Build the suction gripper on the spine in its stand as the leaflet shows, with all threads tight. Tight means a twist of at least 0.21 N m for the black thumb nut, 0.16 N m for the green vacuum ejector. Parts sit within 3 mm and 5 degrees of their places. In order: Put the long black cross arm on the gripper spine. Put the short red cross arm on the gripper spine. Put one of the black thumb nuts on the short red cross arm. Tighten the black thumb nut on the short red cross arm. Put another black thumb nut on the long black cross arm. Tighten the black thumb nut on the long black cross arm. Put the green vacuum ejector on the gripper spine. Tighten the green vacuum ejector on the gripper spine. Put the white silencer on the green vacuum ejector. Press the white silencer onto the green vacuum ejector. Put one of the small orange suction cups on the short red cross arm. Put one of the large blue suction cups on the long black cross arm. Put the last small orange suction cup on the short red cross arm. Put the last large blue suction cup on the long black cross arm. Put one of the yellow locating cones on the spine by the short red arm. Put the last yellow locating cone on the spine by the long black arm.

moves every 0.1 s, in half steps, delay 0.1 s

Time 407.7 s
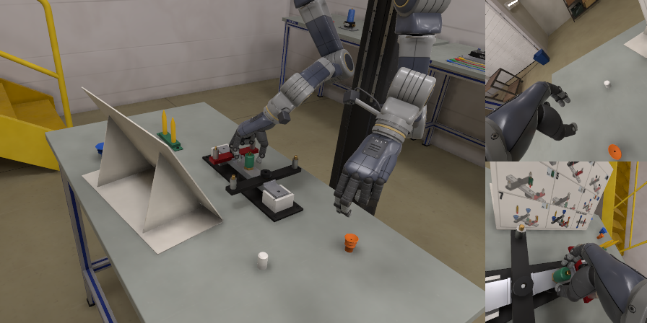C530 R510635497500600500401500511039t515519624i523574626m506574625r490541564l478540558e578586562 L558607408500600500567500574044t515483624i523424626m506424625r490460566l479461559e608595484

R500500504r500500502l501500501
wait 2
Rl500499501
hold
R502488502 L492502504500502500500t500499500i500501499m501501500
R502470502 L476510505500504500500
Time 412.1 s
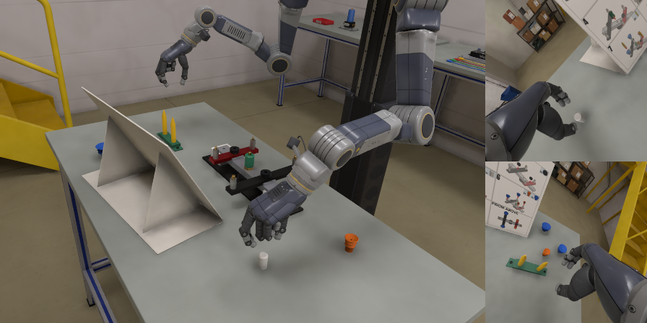C530 R446608574500600500406500467039t515519625i523573626m506574625r490541566l478539560e536592604 L518638412500600500595500533042t515482624i523425626m507425625r490460566l479461559e603591467

L504550498
L504542500
L504530502
L502516502
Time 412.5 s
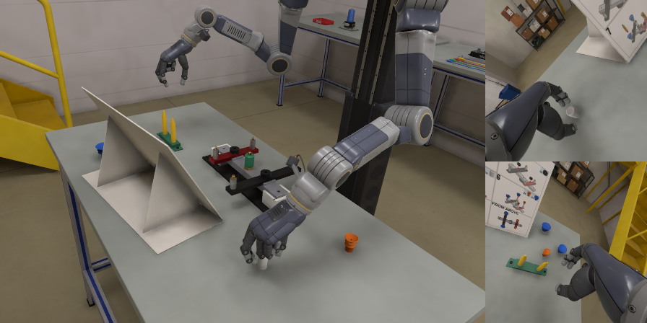C530 R446608574500600500406500467039t515519625i523573626m506574625r490541566l478539560e536592604 L519648411500600500594500533042t515482624i523425626m507425625r490460566l479461559e603592468

L502504502
hold
hold
Lt500496500i500505500m500504500
Lt500495500
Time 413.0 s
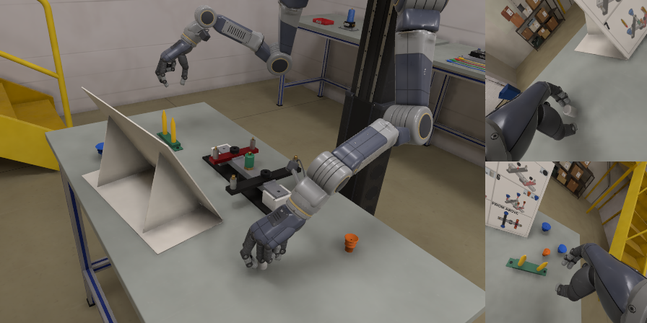C530 R446608574500600500406500467039t515519625i523573626m506574625r490541566l478539560e536592604 L519649411500600500594500533042t515482625i523425626m507425625r490460566l479461559e603592468

Lt500495500i500506500m500505500
Lt499495500i500506500m500505500
Lt499496500i500506500m500505500
Lt500495500i500506500m500505500
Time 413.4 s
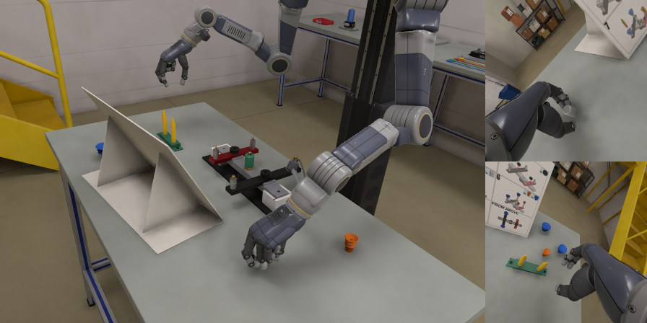C530 R446608574500600500406500467039t515519625i523573626m506574625r490541566l478539560e536592604 L519649411500600500594500533030t515476625i523432626m507431625r490460566l479461559e603592468

Lt500495500i500506500m500505500
Lt500495500i500506500m500505500
Lt500495500i500506500m500505501
Lt500500499i500501499m500505500
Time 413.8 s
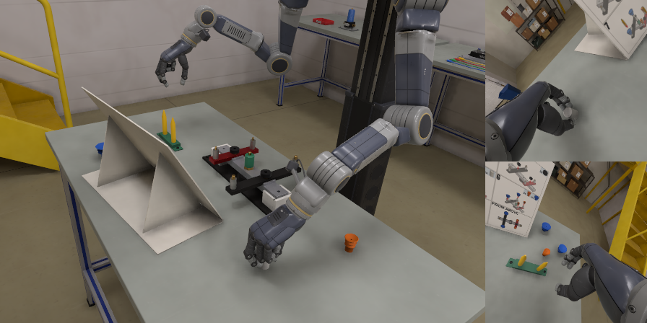C530 R446608574500600500406500467039t515519625i523573626m506574625r490541566l478539560e536592604 L519649411500600500594500533018t515471625i524439626m507438625r490460566l479461559e603592468

Lm500505500
Lm500506499
Lm500506500
Lt501492499i499503499m499502499
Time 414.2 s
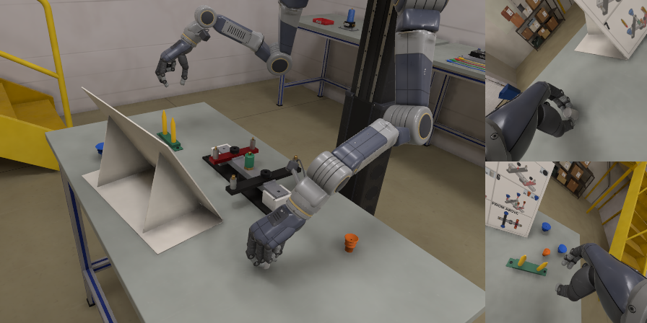C530 R446608574500600500406500467039t515519625i523573626m506574625r490541566l478539560e536592604 L519649411500600500594500533017t515473624i524439625m507443626r490460566l479461559e603592468

Lt501484496i499506498m499504497r500500497l500500498
L502496502t501486497m499503497l501500497
L502478502t501486496i499507498m500505497r500500497e506498494
L500454502500502500500i499508498r500500497l501499497
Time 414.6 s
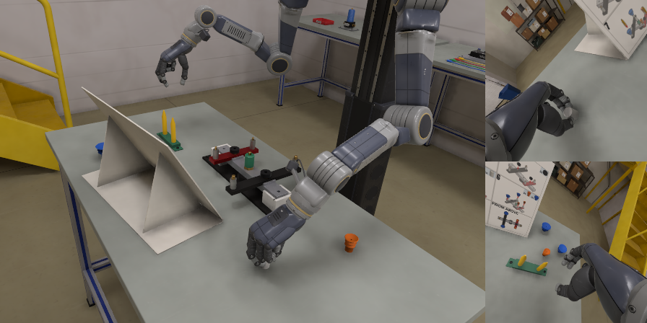C530 R446608574500600500406500467039t515519625i523573626m506574625r490541566l478539560e536593604 L519649412500600500594500533013t515470624i524440625m506444625r490460563l479461557e603592468

L500428506500506500500t501486496i499509497m500506497r500500497
L502410516500512500500r500500497l500500498
L501402530500518500500t501485496i498509497r500499497l500500498
L501406546500522500500t502483495i498510497m499507497l500500498
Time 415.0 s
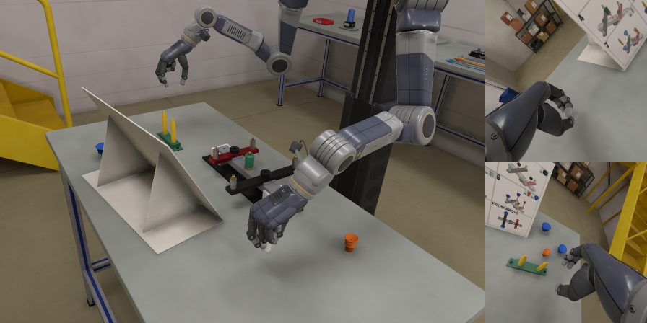C530 R446608574500600500406500467039t515519625i523573626m506574625r490541566l478539560e536593604 L518632414500600500596500527013t514470624i524440625m507444625r490460560l479460554e604591466

L498416564500526500500t503480493i498511496m499508496r500499498l500499498
L496430580502528500500t503480493m499509496
L494450592502530500500i497512496r500499498l500499499e502500502
L491466600502532498500l500499499
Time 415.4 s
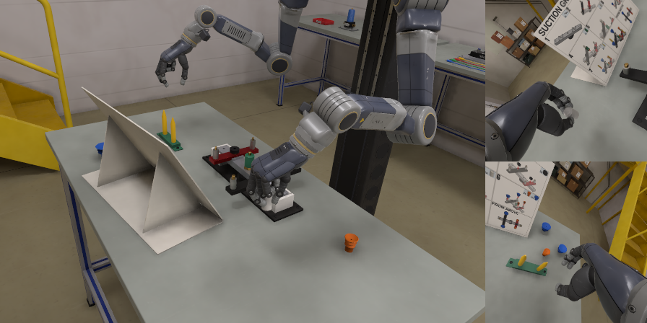C530 R446608574500600500406500467039t515519625i523573626m506574625r490541566l478539560e536592604 L517615428499600500600501508012t514469624i525440625m506445625r490459557l479459552e605591467

L491480604500532498500
L493488606500532500500m500508496r499498499
L495494606502530500500t501487497i498510497m500505498
L495496606502530500500
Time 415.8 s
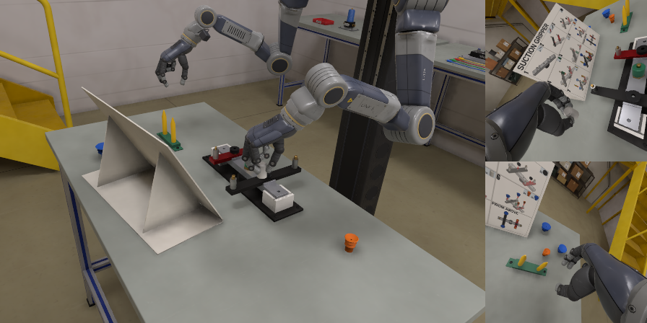C530 R446608574500600500406500467039t515519625i523573626m506574625r490541566l478539560e536592604 L515611451500600499599500485012t515469624i524439626m506445625r490457556l478458551e604593472

L495496604502530500500t501487496
L495494604500528500500m500504498
L495498604500526500500
L495502604502524500500e496502508
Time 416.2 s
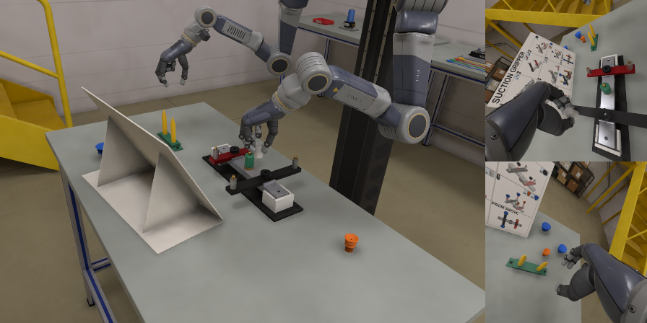C530 R446608574500600500406500467039t515519625i523573626m506574625r490541566l478539560e536592604 L513611474500600499593500464012t514470624i524440626m506445625r490457556l478458551e603594477

L495506600502520500500e494502504
L494510590500516500500e494502506
L496518566e500504514
L501524538
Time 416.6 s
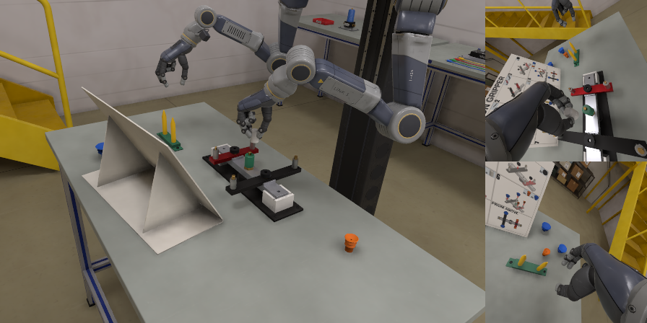C530 R446608574500600500406500467039t515519625i523573626m506574625r490541566l478539560e536592604 L512612492500600500588499452012t514470624i524440626m506445625r490457556l478458551e602595478

L504518514
L502506502502502502500
hold
hold
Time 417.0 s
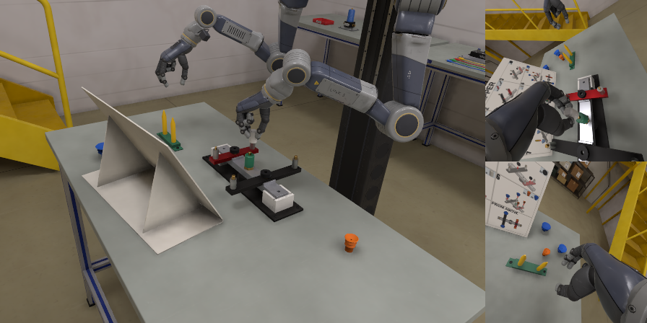C530 R446608574500600500406500467039t515519625i523573626m506574625r490541566l478539560e535592604 L511616497500600500587500450012t514470624i524440626m506445625r490457556l478458551e603595481

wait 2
L504498500
L504498498
L504500498
hold
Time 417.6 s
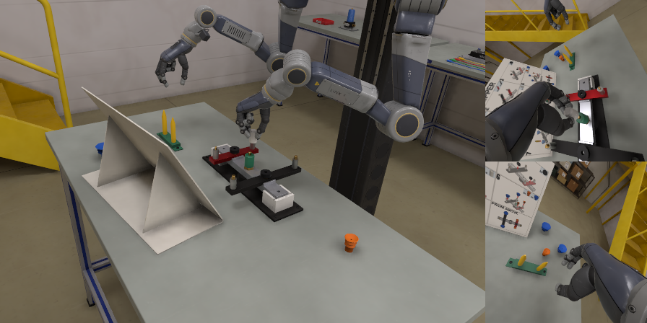C530 R446608574500600500406500467039t515519625i523573626m506574625r490541566l478539560e536592604 L511616497500600500587500450012t514470624i524440626m506445625r490457556l478458551e603595481

hold
hold
L498514496502498500500
L494530494504498502500i498511496
L496532494504500502500
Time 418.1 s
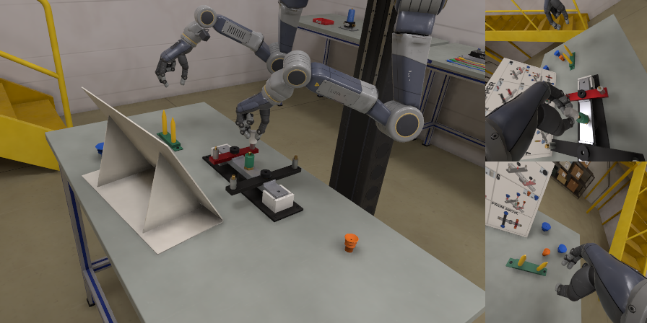C530 R446608574500600500406500467039t515519625i523573626m506574625r490541566l478539560e535592604 L511618497500600501587501451012t514470624i524440626m506445625r490457556l478458551e604596483

L500526494
L500518498
L502514500
hold
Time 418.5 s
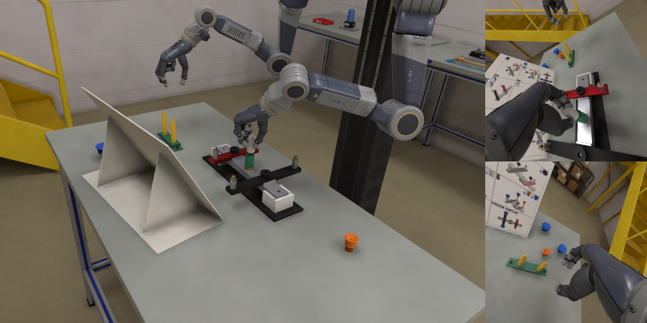C530 R446608574500600500406500467039t515519625i523573626m506574625r490541566l478539560e535592604 L510623496499600503587502451012t514470624i523440626m506445625r490457556l478458551e605596485

Lt502485496m500503499
Lt502482495i498511496m500504499
Lt502480494i498512495m500505498
L502504500t502480493i498513495m500506497
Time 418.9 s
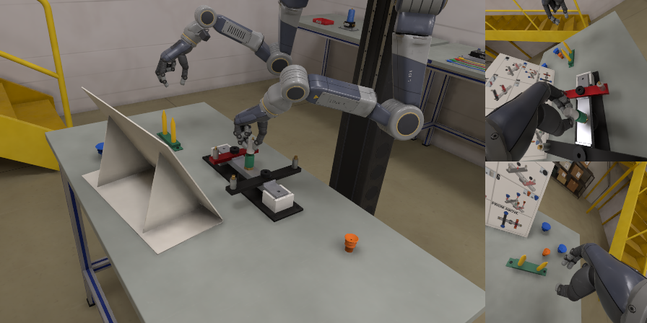C530 R446608574500600500406500467039t515519625i523573626m506574625r490541566l478539560e535592604 L510624496499600503587502451012t514470624i523440625m506445625r490457556l478458551e605596486

L502508500
L504512500
L504516500
L504518500
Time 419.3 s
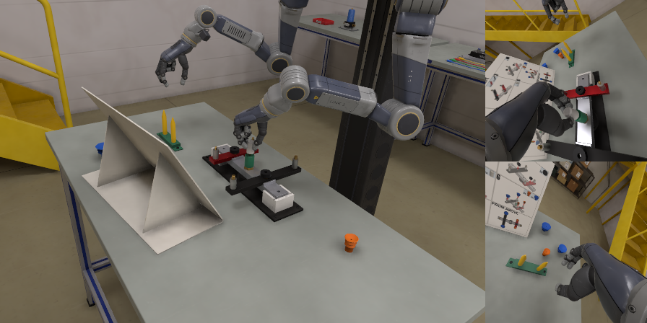C530 R446608574500600500406500467039t515519625i523573626m506574625r490541566l478539560e535592604 L510624496498600503587503451012t514470624i524441625m507445625r490457556l478458551e605596486

L504518500
L504518500t503479493i498509497m499508496
hold
hold
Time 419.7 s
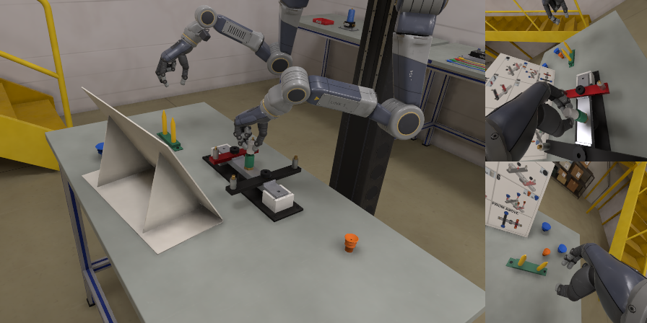C530 R446608574500600500406500467039t515519625i523573626m506574625r490541566l478539560e535592604 L510624496498600503587503451012t513470624i524442625m507445624r490457556l478458551e605596487

hold
L504512502t502489497i499505498m500504498
L504510500t500499500i500501500m500500501
L504508500500506498500t500501500i500499500m500498500
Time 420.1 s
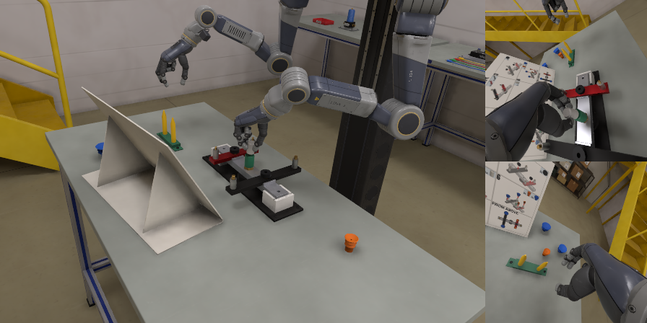C530 R446608574500600500406500467039t515519625i523573626m506574625r490541566l478539560e535592604 L510625495498600503587503451013t513471624i524441625m506446624r490457556l478458551e605596487

L502506502500510498500t500502500i500497500m500497500
L502502500500508500500t500503500i500497500m500496500
L504498500500506500500t501507500i500491500m500487501r500501502l500501501
Lt501507500i500490500m500486501r501504503l501503503
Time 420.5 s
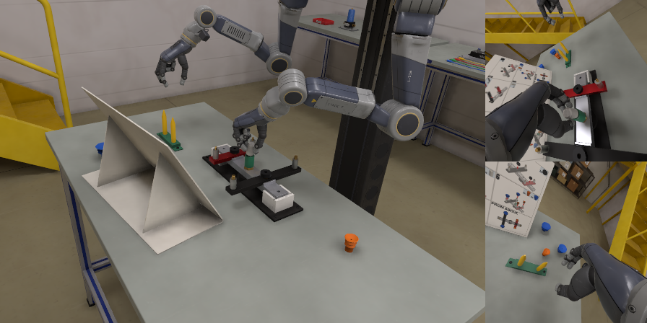C530 R445608574500600500406500467039t515519625i523573626m506574625r490541566l478539560e535592604 L510626496499600503584502447019t513474624i524438625m506443624r490457556l478458551e604596484

Lt501503500m500489500r500501505l501502505
Lm500495500r500501504
Lr500499505l500500502
Lt501500500l500500502
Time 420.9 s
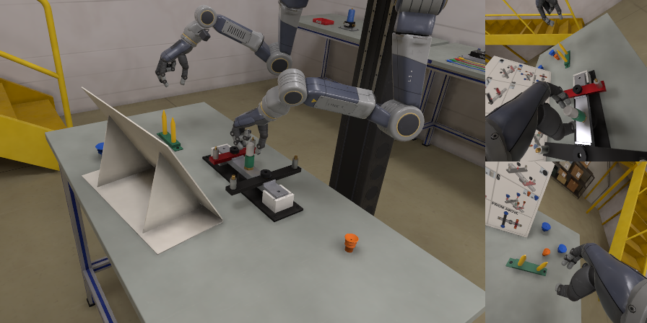C530 R446608574500600500406500467039t515519625i523573626m506574625r490541566l478539560e535592604 L510626496500600503584502445036t514479624i524428625m506428625r490459561l479461556e604596484

L506496502496500500500r500500503
L508494502494500500500l500500502
L506494502r500500502
Lr500501501l501500502
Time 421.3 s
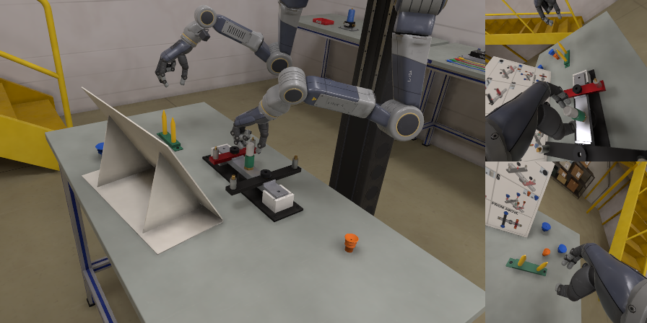C530 R446608574500600500406500467039t515519625i523573626m506574625r490541566l478539560e535592604 L511625496500600500584500445036t515479624i524428625m506428625r490459565l478461558e604596484

hold
hold
Lt500496500i500504500m500504500
hold
Lt500496500m500504500
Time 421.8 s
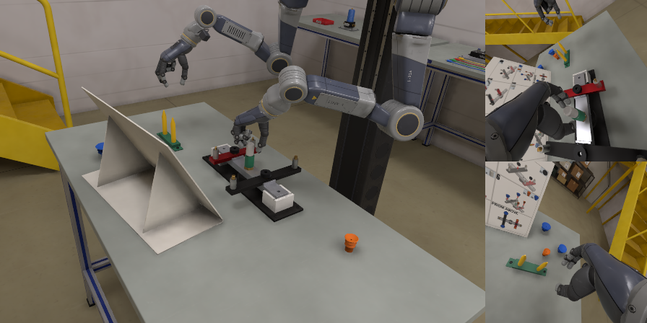C530 R446608574500600500406500467039t515519625i523573626m506574625r490541566l478539560e535592604 L511625496500600500584500445034t515478624i524429625m506429625r490460566l479461560e604596484

Lt500497500i500504500m500504500
Lt500497500m500504500
Lt500497500i500504500m500504500
Lt500497500i500504500m500504500
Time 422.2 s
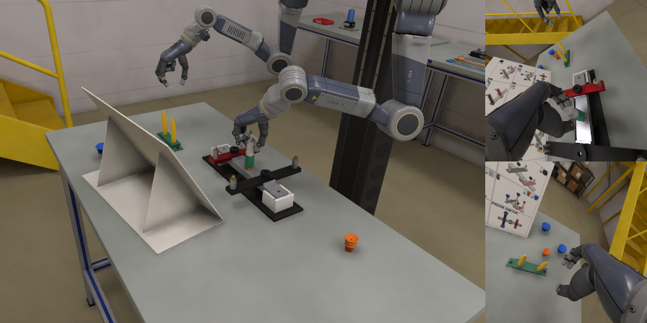C530 R446608574500600500406500467039t515519625i523573626m506574625r490541566l478539560e535592604 L511625496500600500584500445023t515473624i524435625m506435625r490460566l479461560e604596484

Lt500497500i500504500m500504500
Lt500497500i500498500m500504500
Lt500496500m500504500
Lt500498500i499502500m500501500
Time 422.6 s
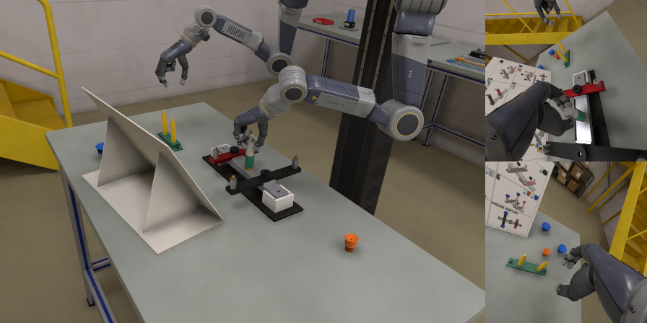C530 R446608574500600500406500467039t515519625i523573626m506574625r490541566l478539560e535592604 L511625496500600500584500445018t515470624i524436625m506439625r490460566l479461560e604596484

Lt500492498i499507499m500504498r500499498l500500498
Lt501485495i499510498m499507496r500500497
Li499507498r500500497l501500497
Li499508498m500507497r500500497
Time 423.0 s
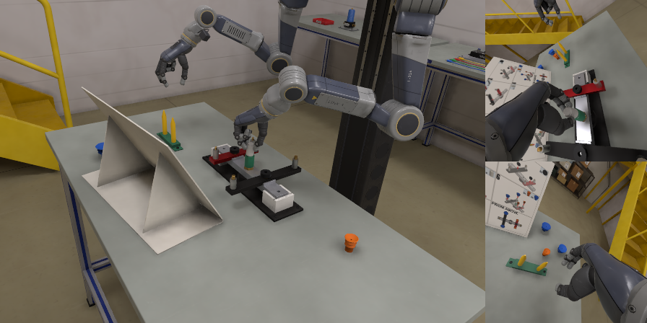C530 R446608574500600500406500467039t515519625i523573626m506574625r490541566l478539560e535592604 L511625496500600500584500445014t515468624i524437625m506440625r490460564l479461558e604596484

L504502500r500500497l501500497
L504506500r500500497
L504508500i498509497r500500497l500500498
L504510500t501486496i498510497m499508497r500499497l500500498
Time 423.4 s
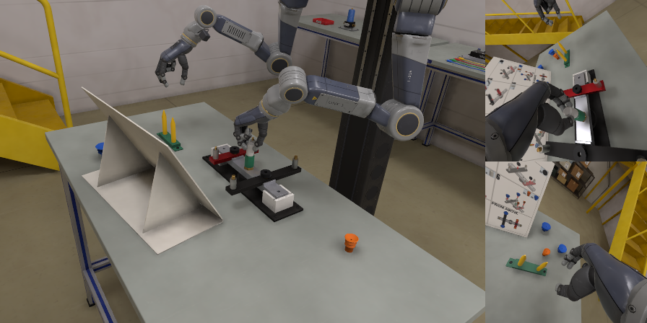C530 R446608574500600500406500467039t515519625i523573626m506574625r490541566l478539560e536592604 L511625496499600500584501445014t515467623i524437626m506440625r491460560l480461554e605596485

L504512500t501484495i498511497m499509497l500499498
Lt502482494i498512496m499510496
Lr499499499l500499499
Lr499499499l500499499
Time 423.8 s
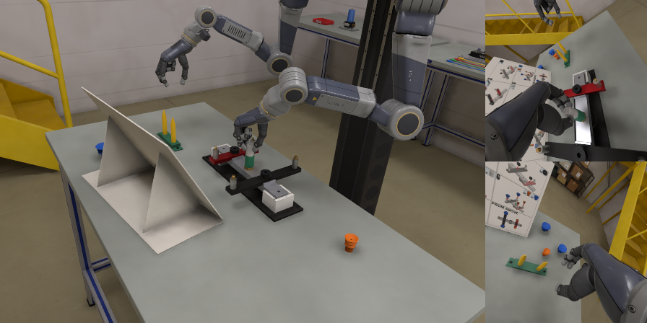C530 R446608574500600500406500467039t515519625i523573626m506574625r490541566l478539560e536592604 L511626496499600500584501446013t515467623i524438625m505441624r490459557l479460552e605596485

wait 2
L504506498t501491497i499506498m500504498
L504502498t500500499i500501500m500501500
L504502500500504500500t500502500i500499500m500499500
L504502500500508500500t500503500i500498500m500497500
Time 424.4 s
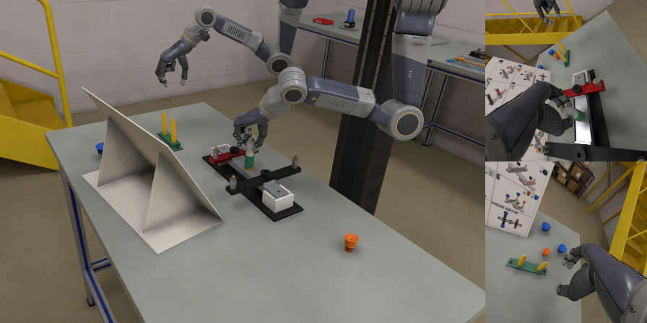C530 R446608574500600500406500467039t515519625i523573626m506574625r490541566l478539560e535592604 L511626496499600500583501445016t514469623i524437626m505440625r490459557l479459552e604596484

L504502498500510500500t500503501i500496500m500496500
L504500500500508500500t500508500i500492499m500490500r500500502l500501502
Lt500507501i500492500m500489501l501502503
L502498500t501506500i500495500m501493500r500501505l500501505
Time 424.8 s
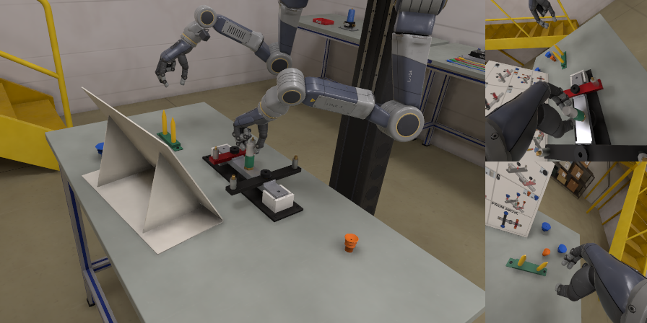C530 R446608574500600500406500467039t515519625i523573626m506574625r490541566l478539560e535592604 L511626496500600500580500440028t514474624i524430625m505433625r490459558l478460553e604596482

Lm501497500l500501503
Lt500502500
R500500498t500497500i500504500m500504501 L502496500r500500502l501500502
R488508488500494500500t500494500i500507500m500507501 L502478500r500500502
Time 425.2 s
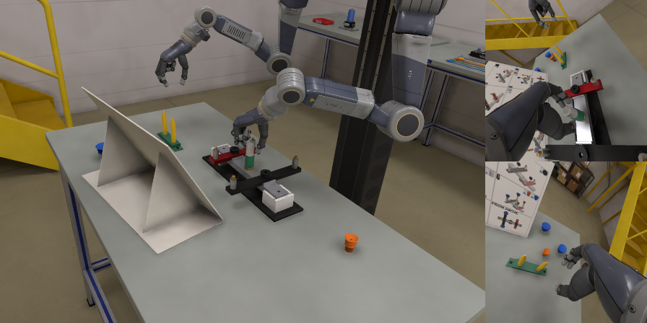C530 R445608574500600500406500467041t515519625i523574626m506575625r490541566l478539560e535592604 L511626496500600500580500440037t515479624i524427625m506428625r490460562l478461557e603595482

R473520477500488500500m500506500 L504454498r500500502
R453534465500476500500 L510430484500492500500r500500502l500500502e491492466
R439544454500466502500 L519420464500482500500r500500502
R433550448500458502500 L534432439500472500500
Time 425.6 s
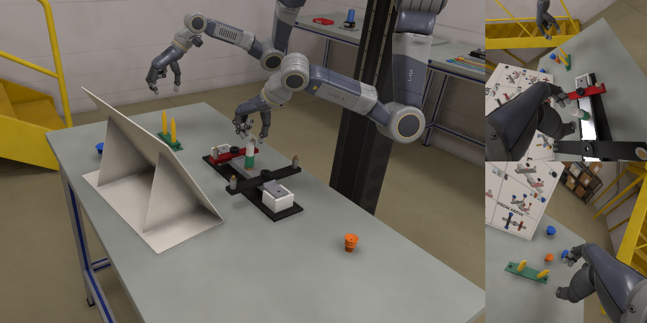C530 R436615567501600500413501451052t515514625i523580626m506581625r490541566l478539560e525588610 L513612492499600500584501446037t515479624i524427625m506428625r490460565l479461559e602594477

R433554444498454502500 L546454419500464500500
R439560450498460502500 L552472409500458500500
R449564461498468502500 L553482405500454498500
R469558475500480502500 L553488403500450498500
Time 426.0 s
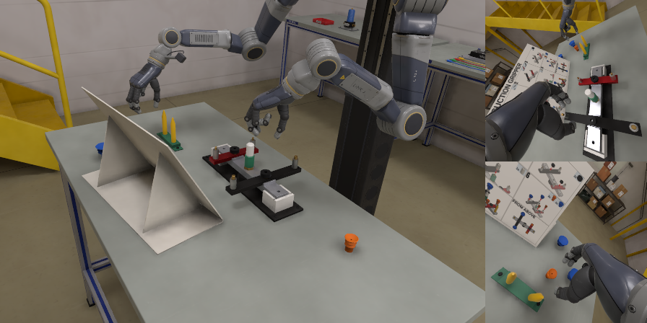C530 R422629556501600500431501428052t515514625i523580626m506581625r490541566l478539560e508581610 L523605474499600500596501473037t515479624i524427625m506427625r490460566l479461560e606596487

R486546490 L555494401500448498500
R498524498 L557498403500446498500
R504506500498500502500 L557498405500444500500
L555498405498444500500
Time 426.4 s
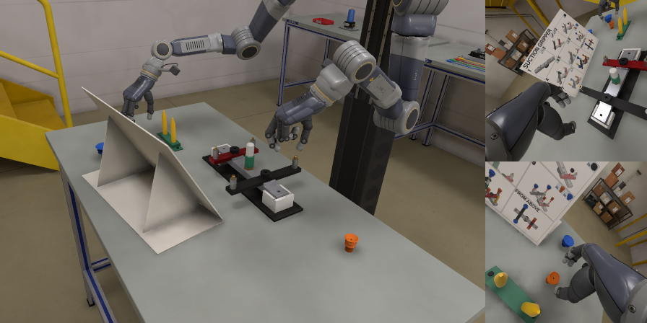C530 R420635555501600500433500425052t515514625i523580626m506581625r490541566l478539560e506581608 L534603453499600501599501514037t515479624i524427625m506427625r490460566l479461560e606596496

L553498405498446498500
L553498403500448498500
L553498401500450500500
L551498401498454500500
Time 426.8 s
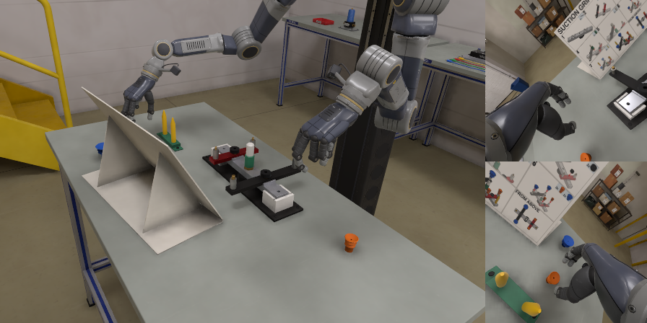C530 R420635555500600500433500425052t515514625i523580626m506581625r490541566l478539560e506581608 L545603432499600501586500551037t515479624i524427625m506427625r490460566l479461560e606596493

L549500403498458500500e513498452
R502498500e494496506 L546506407498464500500
L546514417500472500500
L534522441500484500500
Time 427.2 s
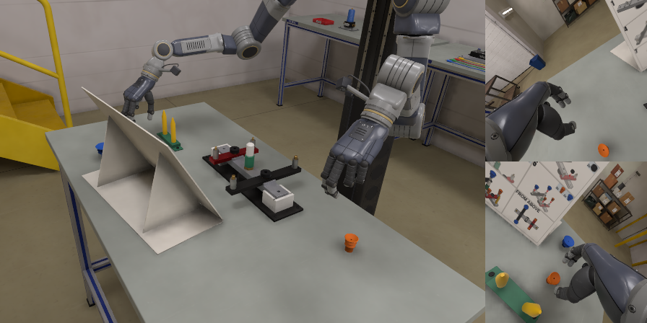C530 R420635555500600500433500425052t515514625i523580626m506581625r490541566l478539560e506580608 L555605412500600500569500572037t515479624i524427625m506427625r490460566l479461560e609596484

L523524467498492500500
L510516488
L504504500
hold
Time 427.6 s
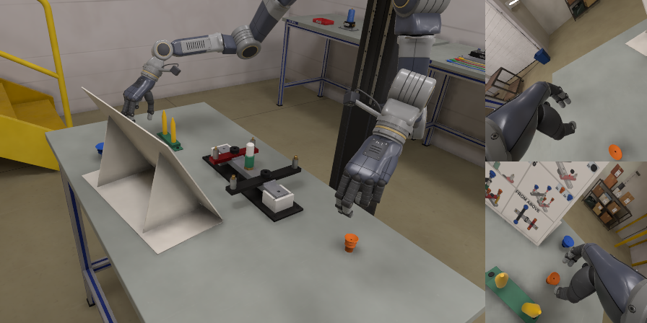C530 R420635555500600500433500425052t515514625i523580626m506581625r490541566l478539560e506580608 L558608408500600500567500575037t515479624i524427625m506427625r490460566l479461560e609596484

hold
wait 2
R502498498
R502498496
hold
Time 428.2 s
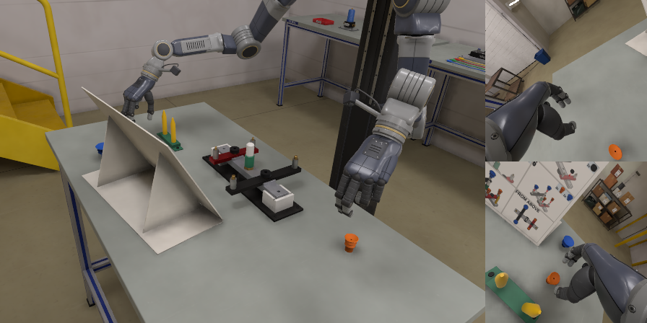C530 R420635554500600500433500425052t515514625i523580626m506581625r490541566l478539560e506580608 L558608408500600500567501575037t515479624i524427625m506427625r490460566l479461560e609596484

hold
hold
R504518502
R504538502
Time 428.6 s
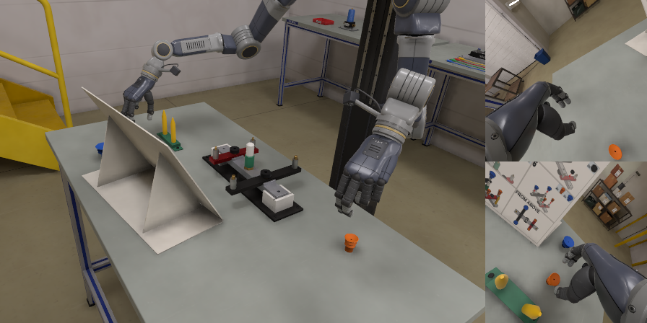C530 R420637554500600500433500425052t515514625i523580626m506581625r490541566l478539560e506581608 L558608408500600500567501575037t515479624i524427625m506427625r490460566l479461560e609596484

R504548502500498500500
R502548504
R502540504
R502528502
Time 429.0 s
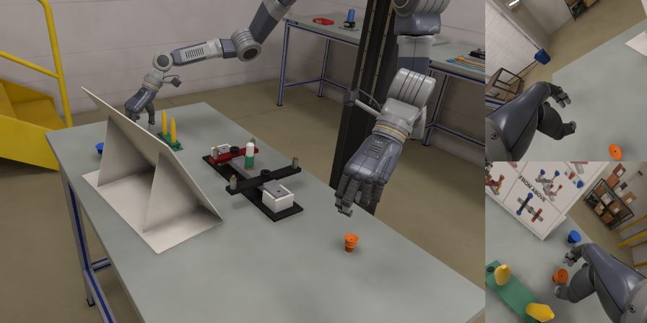C530 R421646555501600500434500425052t515514625i523580626m506581625r490541566l478539560e506582606 L558608408500600500567501575037t515479624i524427625m506427625r490460566l479461560e609596484

hold
R502502500
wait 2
Rt500506500i500496500m500496500
Rt500507500i500495500m500495500
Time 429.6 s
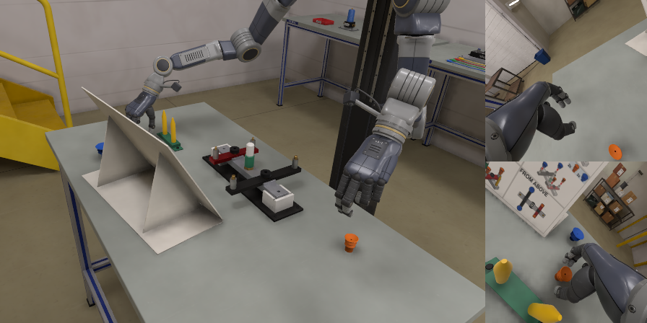C530 R420649555500600500434500425052t515514625i523580626m506581625r490541566l478539560e506582605 L558608408500600500567501575037t515479624i524427625m506427625r490460566l479461560e609596484

Rt500506500i500495500m500495500
Rt500505500i500494500m500495500
Rt500504500i500494500m500495500
Rt500504500i500494500m500495500
